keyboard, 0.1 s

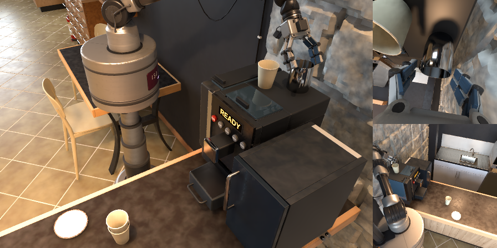R 414 504 961, 24 73 -64, 94 0 35, 93. Camera 1027, 0 63 78, 100 1 0

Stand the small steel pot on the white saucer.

> f5
